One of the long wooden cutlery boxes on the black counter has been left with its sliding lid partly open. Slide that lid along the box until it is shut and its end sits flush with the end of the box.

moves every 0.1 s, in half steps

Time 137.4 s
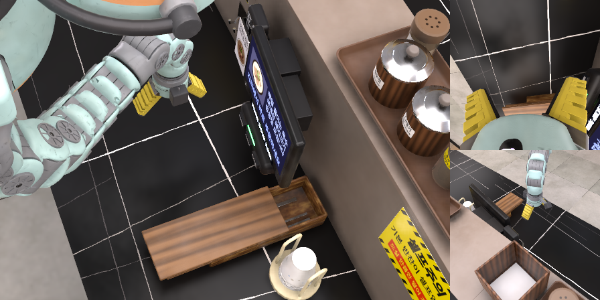C561 R493787436500600500592500540087e469729403

hold
R496506487503500495500
R484514465505500490500
R472526442506500487500e414540463
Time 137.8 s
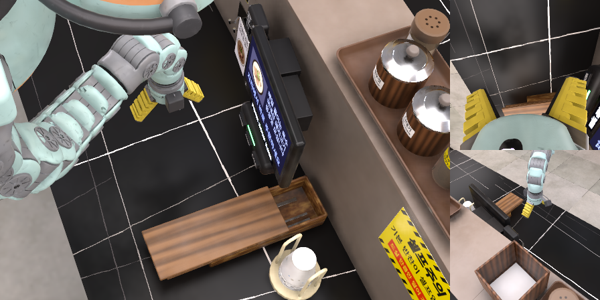C561 R491788432505600503591494540087e463733401

R471532425505500484500e403538456
R473534418507500483500
R475538409508500479500
R477542404508500479500
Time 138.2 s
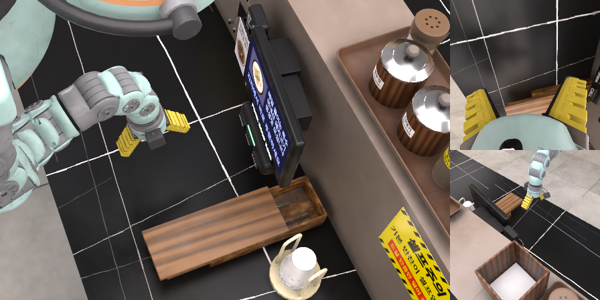C561 R486795415517598509590480539087e444741391

R483542403507500477500
R488542405508500479500
R494544405508500479500
R503546406509500476500
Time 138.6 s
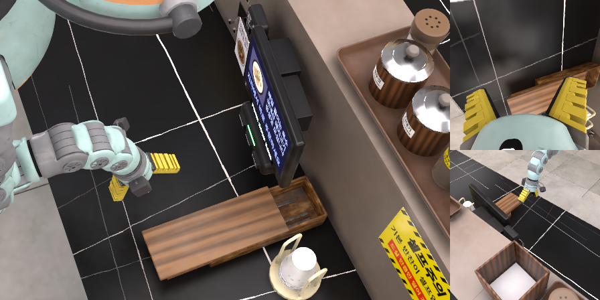C561 R484804396532594514586465537087e430747375

R508546409509500476500e466536414
R515546411510500478500e479540410
R523546415510500478500e492538406
R528544424510500480500e504532410
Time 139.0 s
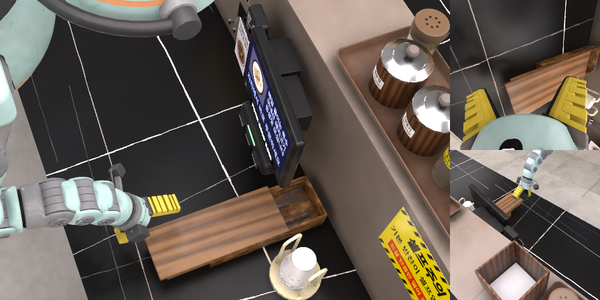C561 R487813378546586520579450535087e426755357

R529538434509500482500
R524528450506500487500
R513514475
R504504492
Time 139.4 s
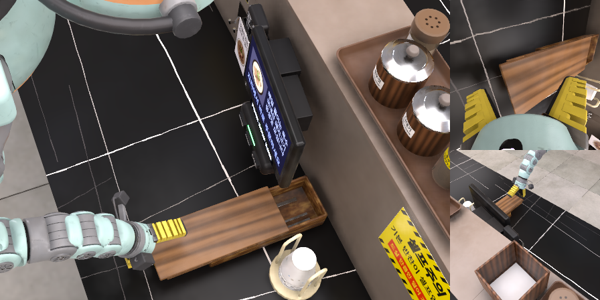C561 R491818370552582524575443533087e428758345

hold
hold
R521504506499502498500
R540506512
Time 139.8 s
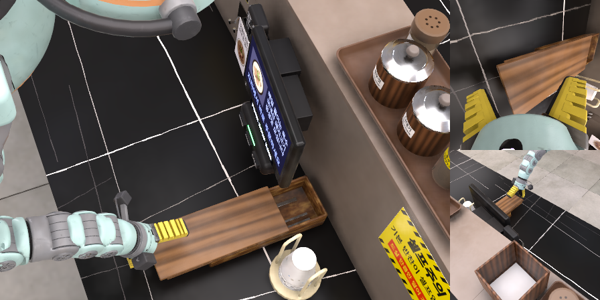C561 R493819370553582523575442532087e429759346

R547502516
R541498516
R539500517498500501500
R549498522
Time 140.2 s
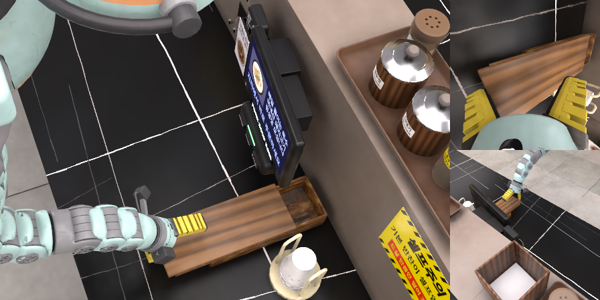C561 R503819374553582522575442533087e437760350

R552498525
R552498525
R552498523
R551498521e553498514
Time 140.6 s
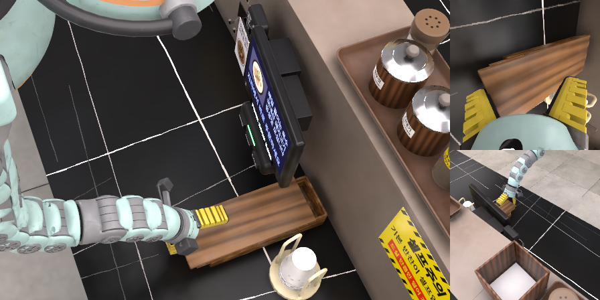C561 R514819379553582522575442533087e448760355

R544498519
R535500516
R523498511
R515498508
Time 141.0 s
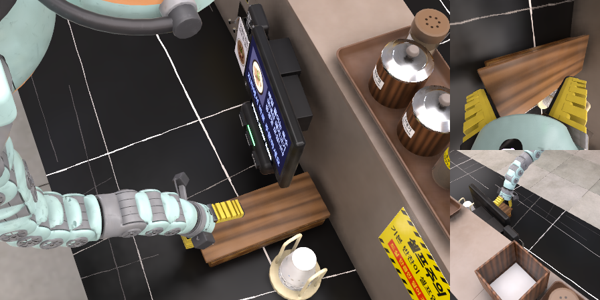C561 R520819381553582522575442533087e456760357

hold
hold
hold
R485492492
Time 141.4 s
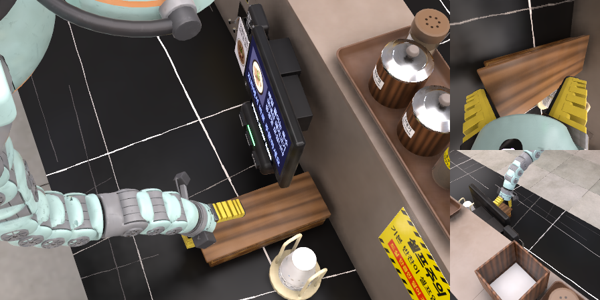C561 R520818382553582522575442533087e457759357

R463482483
R443470474
R438456472
R445442474e435484469
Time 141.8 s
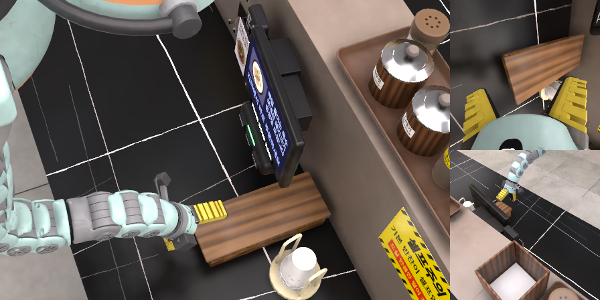C561 R509810377553582522575442533087e445759354

R453436478
R465440484
R475454489
R487474494
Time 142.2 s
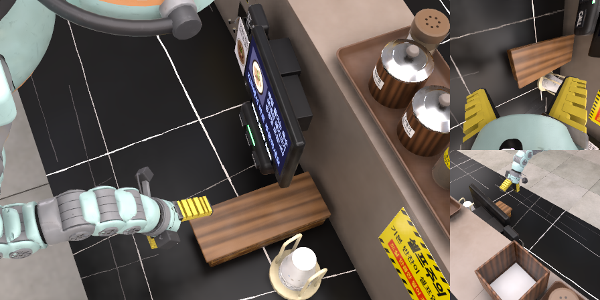C561 R503799374553582522575442533087e436755350

hold
hold
hold
hold
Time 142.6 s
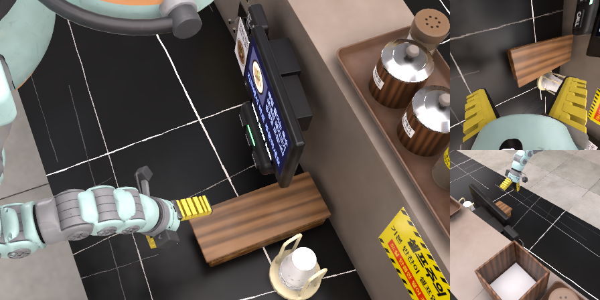C561 R503799374553582522575442533087e435754350

hold
hold
hold
hold
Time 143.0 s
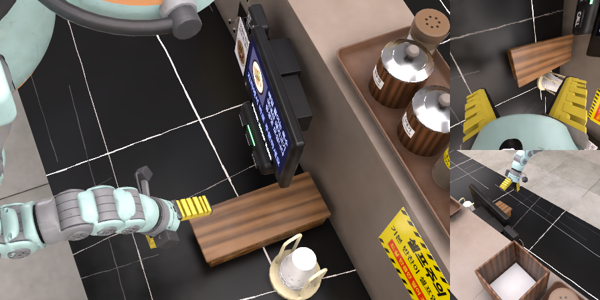C561 R503799374553582522575442533087e435754350

done
